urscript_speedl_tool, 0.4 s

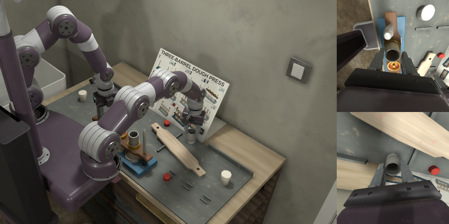R 152 1161 1220, 0 100 0, -95 0 31, 40. L -218 1056 1203, 0 100 0, 84 0 54, 47. Base. Camera 1226, 3 65 76, 100 -4 0

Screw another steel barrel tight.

speedl(in_tool([0.000, 0.000, 0.000, 0.00, 0.00, 0.00]), a=5) # right
rq_move(157) # right
speedl(in_tool([0.000, 0.000, -0.001, 0.01, 0.00, -1.69]), a=5) # left
rq_move(129) # left
set_base([0.000, 0.000, 0.000])
